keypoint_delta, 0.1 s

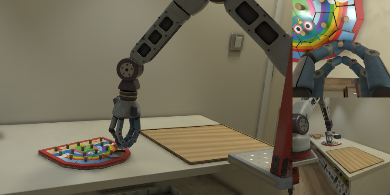R -36 420 1269, 0 100 0, 84 0 54, 6, tips 18 -12 146, 18 10 146, -18 6 146, -18 -5 146. Camera 478, 2 20 98, 100 -9 0

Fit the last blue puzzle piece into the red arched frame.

R495501495503500503493500497t500509496i500486494m500487494r500513494
